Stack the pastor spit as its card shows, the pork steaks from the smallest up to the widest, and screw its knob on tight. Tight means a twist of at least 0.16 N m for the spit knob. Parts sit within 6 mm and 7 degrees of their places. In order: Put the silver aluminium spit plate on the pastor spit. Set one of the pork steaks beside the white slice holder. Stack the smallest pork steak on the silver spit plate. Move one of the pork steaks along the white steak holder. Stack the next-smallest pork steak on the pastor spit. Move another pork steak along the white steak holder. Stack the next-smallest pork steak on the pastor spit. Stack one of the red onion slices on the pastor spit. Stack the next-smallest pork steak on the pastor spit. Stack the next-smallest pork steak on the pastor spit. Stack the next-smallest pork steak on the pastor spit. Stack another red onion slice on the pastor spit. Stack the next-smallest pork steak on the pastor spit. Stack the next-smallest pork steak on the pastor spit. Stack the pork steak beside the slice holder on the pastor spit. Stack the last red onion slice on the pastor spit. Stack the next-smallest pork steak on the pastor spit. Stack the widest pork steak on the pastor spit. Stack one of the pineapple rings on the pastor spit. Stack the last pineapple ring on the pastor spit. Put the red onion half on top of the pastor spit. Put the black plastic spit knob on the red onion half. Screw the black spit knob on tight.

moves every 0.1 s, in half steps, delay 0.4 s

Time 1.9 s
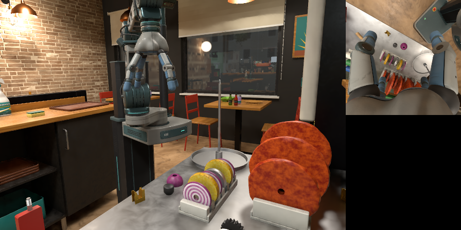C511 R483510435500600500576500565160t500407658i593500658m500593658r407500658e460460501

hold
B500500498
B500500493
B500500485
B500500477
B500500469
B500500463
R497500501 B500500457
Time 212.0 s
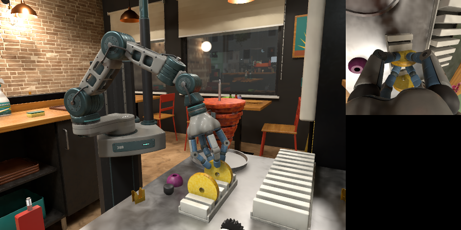C511 R530572424528594481517476404024t500478658i523500658m500521658r479500658e452477460

R469394517513504481500t500528482i459500468
R465384524521508473500e408468525
R465376530527510464500
R471374536534510457500
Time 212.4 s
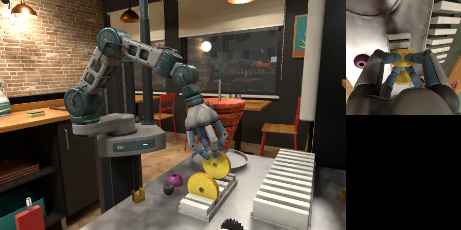C511 R528562425530594482516476404020t500480656i521500656m500519657r481500657e448474462

R479378541538510453500
R486384545541510450500
R493392555543508447500
R502402561545506446500
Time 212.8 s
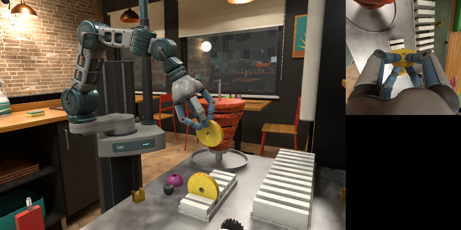C511 R522537431549587493507488401020t500480656i520500656m500519657r481500657e430466467

R511414566548504449500
R518428576549504450500
R528442586552502453500
R535460599553502457500
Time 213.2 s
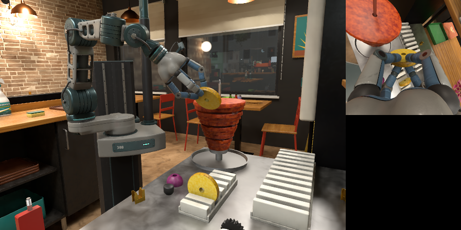C511 R520514441576564510500516401020t500480656i520500656m500519657r481500657e416463472

R541484601553502466500e516508513
R543508599548500477500
R540524579534498488500
R537530545517498494500
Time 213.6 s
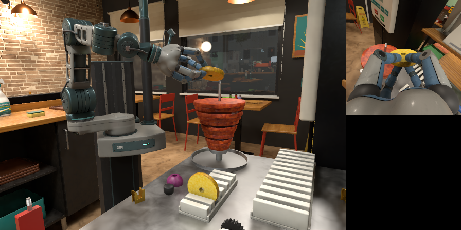C511 R525499459593529524508548413020t500480656i520500656m500519657r481500657e411462476

R526524520
R511512506501500499500
hold
hold
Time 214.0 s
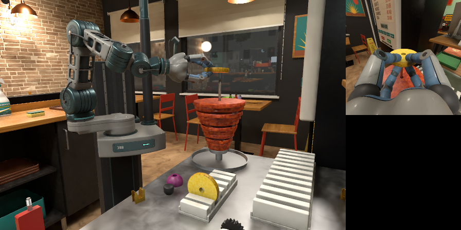C511 R533500477595508529516570430020t500480656i520500656m500519657r481500657e416463478

R500514503
R499528504497500500500
R500534503
R500532500t500527483i460499469
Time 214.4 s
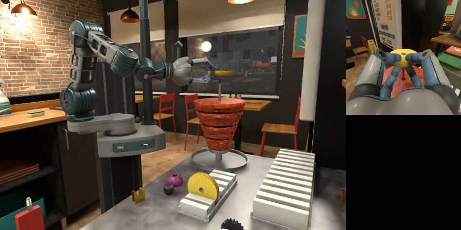C511 R535502478595507529516571431020t500480656i520500656m500519657r481500657e419464476

R500532500
R500532500
R501532501496500510500
R501534501493500521500
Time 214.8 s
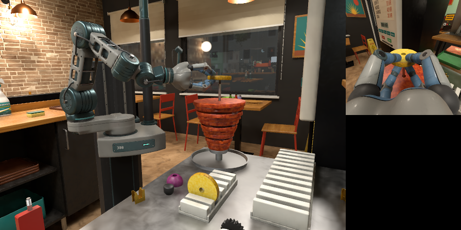C511 R535508478595507529516570430020t500480656i520500656m500519657r481500657e421465475

R501530501493500527500
R501528499493500527500
R501516499496500518500
R500504500
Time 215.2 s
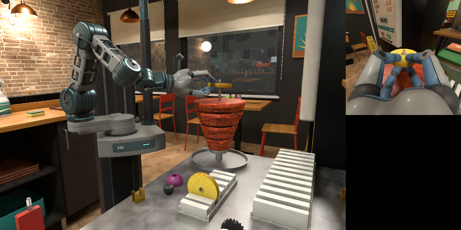C511 R536515479595512529513569429020t500480656i520500656m500519657r481500657e424466473

R500500500499500501500
hold
hold
Rt500514493i477500487m500477486r524500486
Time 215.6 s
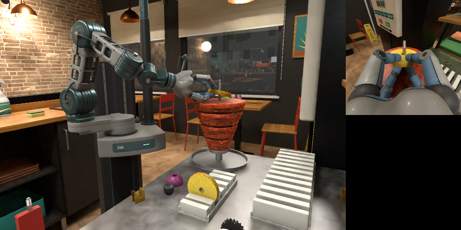C511 R536520478592528529503567426020t500480656i520500656m500519657r481500657e422464475

Rt500500501i499500500m500500499r499500500
Rt500498500i502500500m500502500r498500500
Rt500496500i504500500m500504500r496500500
Rt500493500i507500500m500509500r491500500
Rt500492500i508500500m500509500r490500500
Rm500509500
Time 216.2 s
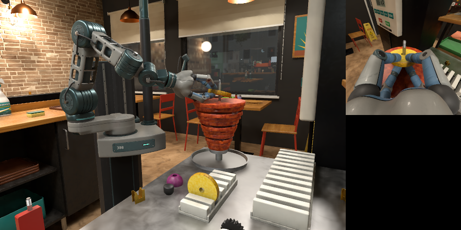C511 R536520479592528529503567426022t500479656i521500656m500520657r480500657e422464475

Rt500498501i502500501m500506500r496500500
R490502499m500502501
R476504493m500499500
R462504488m500498500
